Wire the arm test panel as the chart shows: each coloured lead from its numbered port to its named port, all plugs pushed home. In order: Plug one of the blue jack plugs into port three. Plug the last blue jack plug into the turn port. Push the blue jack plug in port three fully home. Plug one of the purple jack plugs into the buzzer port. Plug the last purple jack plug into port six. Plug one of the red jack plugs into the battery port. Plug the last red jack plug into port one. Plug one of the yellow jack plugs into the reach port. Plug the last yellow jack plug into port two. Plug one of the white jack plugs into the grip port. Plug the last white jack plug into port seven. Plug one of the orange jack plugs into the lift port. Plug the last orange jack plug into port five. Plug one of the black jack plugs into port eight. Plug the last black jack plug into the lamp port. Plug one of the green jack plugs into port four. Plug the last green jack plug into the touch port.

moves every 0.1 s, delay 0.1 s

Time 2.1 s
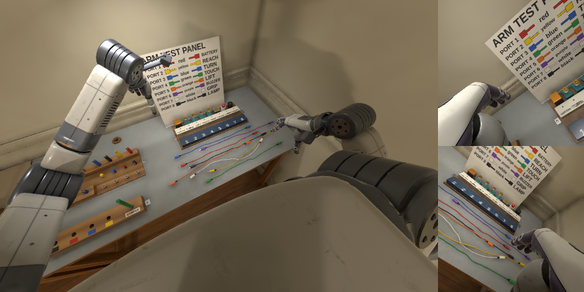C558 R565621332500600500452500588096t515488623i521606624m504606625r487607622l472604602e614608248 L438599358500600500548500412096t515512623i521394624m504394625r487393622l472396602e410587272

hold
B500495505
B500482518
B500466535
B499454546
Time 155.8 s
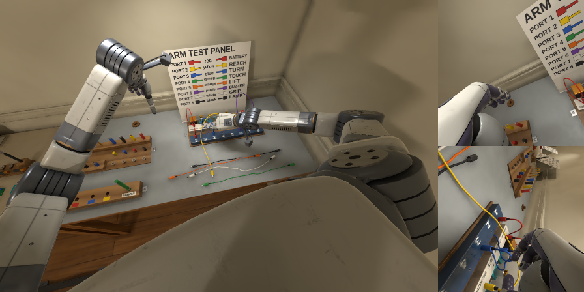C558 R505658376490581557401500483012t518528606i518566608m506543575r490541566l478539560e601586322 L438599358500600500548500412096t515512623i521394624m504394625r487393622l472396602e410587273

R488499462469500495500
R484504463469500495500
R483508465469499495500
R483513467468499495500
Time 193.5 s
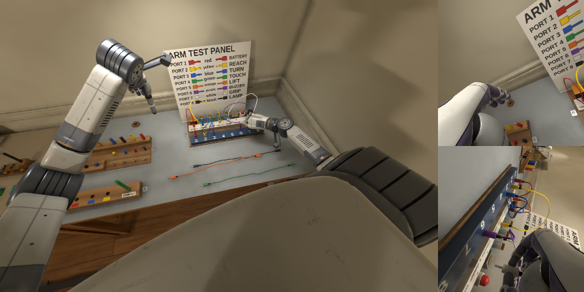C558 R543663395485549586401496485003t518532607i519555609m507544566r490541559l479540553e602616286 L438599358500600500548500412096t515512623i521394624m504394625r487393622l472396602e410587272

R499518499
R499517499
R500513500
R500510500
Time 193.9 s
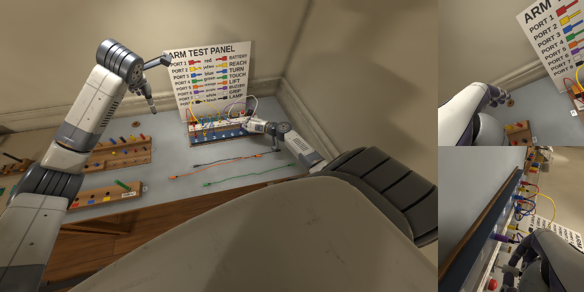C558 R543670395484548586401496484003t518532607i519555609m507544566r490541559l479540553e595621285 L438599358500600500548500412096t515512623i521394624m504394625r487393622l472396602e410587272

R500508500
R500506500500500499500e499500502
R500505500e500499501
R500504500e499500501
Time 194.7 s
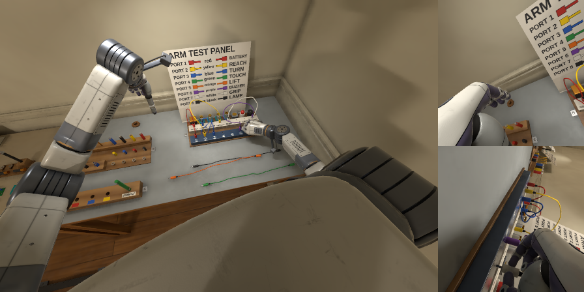C558 R543675395484548587401497484003t518532607i519555609m507544566r490541559l479540553e593622285 L438599358500600500548500412096t515512623i521394624m504394625r487393622l472396602e410587272

Rt500502499i501494497m500500501l500500501
hold
Rt500503498i501493496m500500499r500501499l500501500
Rt500504498i502492496m500500498r500501498l500501498
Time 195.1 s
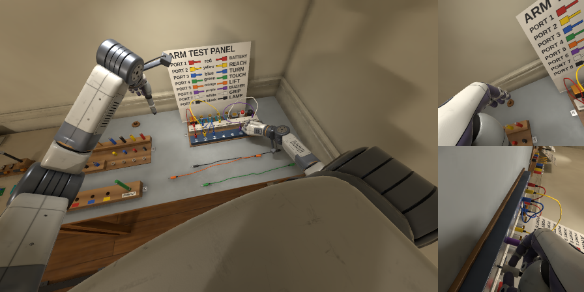C558 R543675395484548587401497484002t518533607i519555609m507544567r490541559l478540554e593622285 L438599358500600500548500412096t515512623i521394624m504394625r487393622l472396602e410587272

Ri502492495m500500497
Rt501510495i503486491m500500499
R500502501t502518489i504480484l501500500
R500503501t502521486i505477481
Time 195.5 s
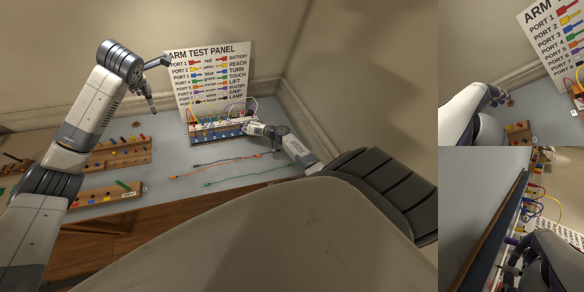C558 R543675395484548587401497484002t518533607i519555609m507544564r490542557l478541552e593622285 L438599358500600500548500412096t515512623i521394624m504394625r487393622l472396602e410587272

R500504500t503522486i506476481m500500499r499501499l500500499
R500506500
R500507500
R500509500
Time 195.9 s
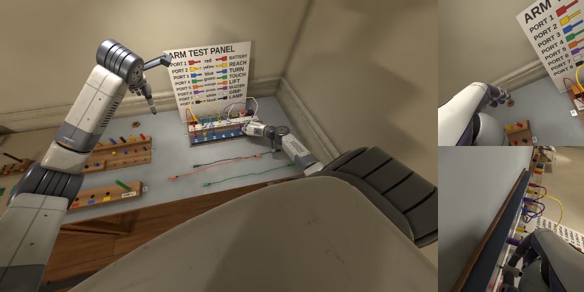C558 R543676395484547587401497484001t518533607i519554609m507544563r490543556l478541551e592623285 L438599358500600500548500412096t515512623i521394624m504394625r487393622l472396602e410587273

R500511499
R500512499
R500511500
R500511500
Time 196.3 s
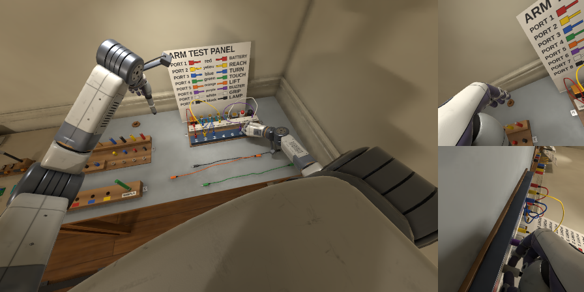C558 R543677395484547587401497484001t518533607i519555609m507544563r490543556l478541551e591624286 L438599358500600500548500412096t515512623i521394624m504394625r487393622l472396602e410587273

hold
R500510500
R500507500t503522485i506477481m500501499r500500499
R500504500
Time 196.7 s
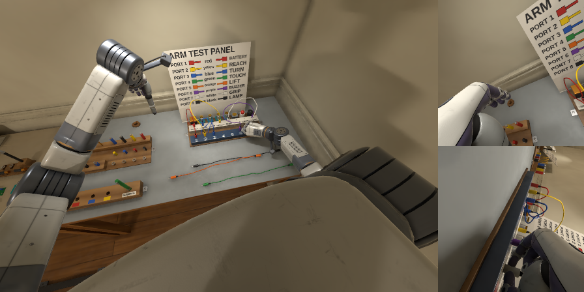C558 R543678396484547587401497484001t518534607i519555609m507544563r490543556l478541551e591624286 L438599358500600500548500412096t515512623i521394624m504394625r487393622l472396602e410587273

R500501500
R500499500
hold
hold
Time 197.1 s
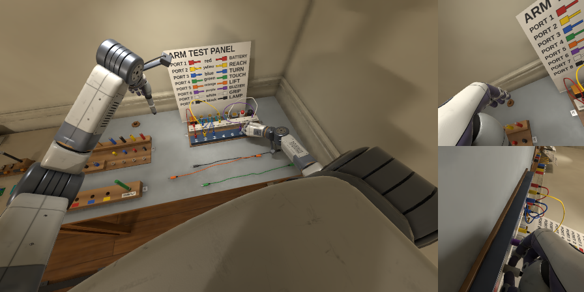C558 R543677395484548586401497484002t518534607i519555609m507545562r490543556l478541551e591624285 L438599358500600500548500412096t515512623i521394624m504394625r487393622l472396602e410587272

R500499499t502518489i505480485l500501500
R501498495t501509495i502490494
R502497490t500499500i500499500l500499500
R504493483t500498500i500502500l500499500
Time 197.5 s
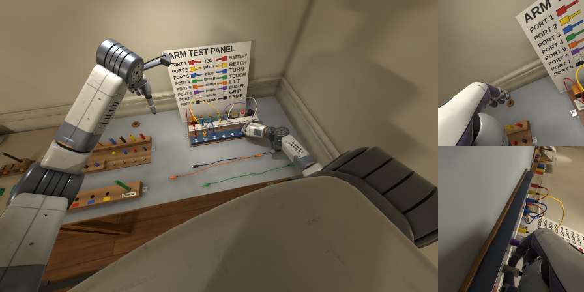C558 R543677393484548587401497484002t518533608i518555610m507545562r490543556l478542551e592624283 L438599358500600500548500412096t515512623i521394624m504394625r487393622l472396602e410587272

R505489477t500495500i500504499e520493480
R506481475t500491500i499512498m500499503r500498502l501499502e525488478
R505475474499500501500t500497499i499510499m500498507r500499504l501498505e529483479
R505470473495499502500i499506499m500498507r501497505l501500504e536474484
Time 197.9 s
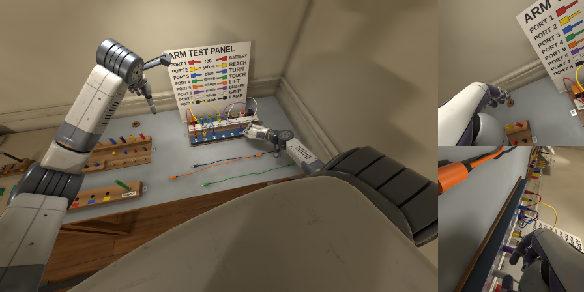C558 R546670384485548586401497484014t518526607i518565608m507544566r490542558l478540553e602619276 L438599358500600500548500412096t515512623i521394624m504394625r487393622l472396602e409587273

R502469471489497503500m500499507r500499506l501500503e542464494
R494472469482495504500m500500505r500500504e543454510
R484477468476494504500i500499500r500501503l500500502
R474485469472495504500r500500502l500500502
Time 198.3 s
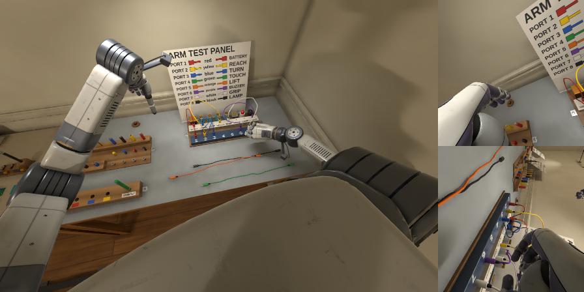C558 R543660371478565573403489480012t518528607i517566608m507543573r490541564l478540556e618602279 L437599358500600500548500412096t515512623i521394624m504394625r487393622l472396602e409587273

R468491473471497503500r500500502
R464494476471499502500m500500501l500500502
R463495477470500501500r500500501
R463497478470503500500
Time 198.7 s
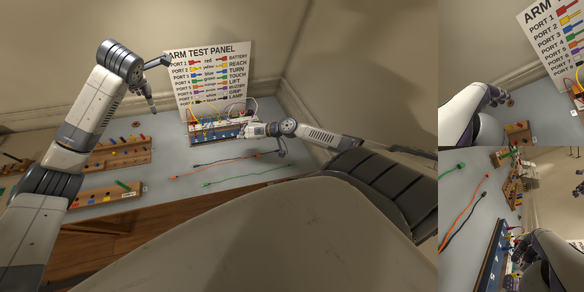C558 R530658359475587542403480484011t518528607i517565608m507543574r490541566l478540559e621588295 L438599358500600500548500412096t515512623i521394624m504394625r487393622l472396602e410587272

R462499479471505499500l501499501
R461501481472508498500
R459503482473510497500
R459504482474513496500
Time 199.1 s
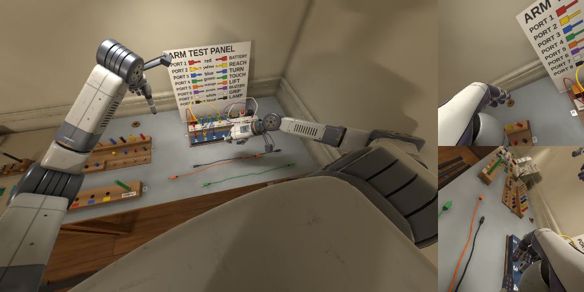C558 R515658350481598508402480502011t518528607i517565608m507543574r490540566l479539560e613592305 L438599358500600500548500412096t515512623i521394624m504394625r487393622l472396602e410587272

R459506481475516496500
R460506482478519496500
R460507482480521496500
R461507482483523497500
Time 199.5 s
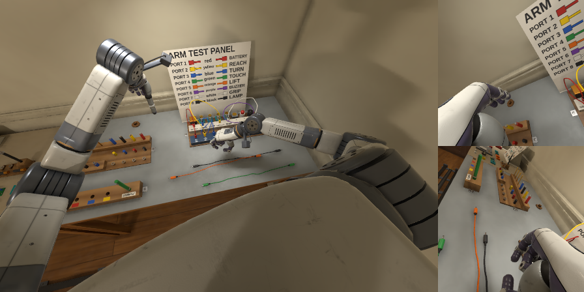C558 R500661341485597482405491530011t518528607i517565608m507543574r490540566l479539560e602602309 L438599358500600500548500412096t515512623i521394624m504394625r487393622l472396602e410587272

R460509481485525498500
R460509481488527499500
R460510481490528500500
R461512482492528502500
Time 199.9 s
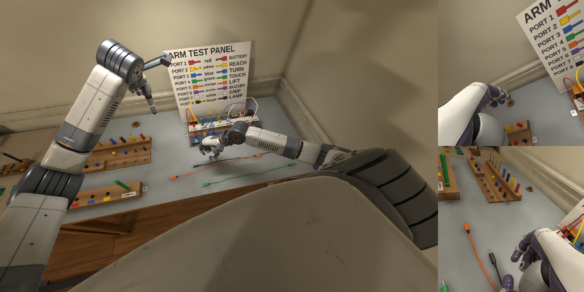C558 R484664333479593470421502561011t518528607i517565608m507543574r490540566l479539560e591615303 L438599358500600500548500412096t515512623i521394624m504394625r487393622l472396602e410587272

R462514482494529503500
R463515482496529504500
R463516482498529506500
R466516483499526506500
